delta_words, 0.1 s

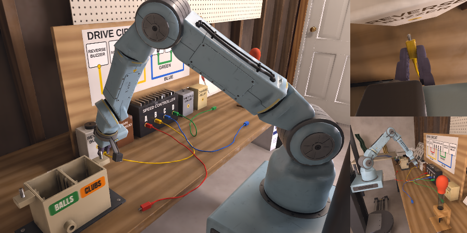R -246 469 759, -32 90 28, 66 0 75, 13. Camera 523, 0 41 91, 100 0 0

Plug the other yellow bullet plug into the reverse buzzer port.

R up 1 away 3 close 13
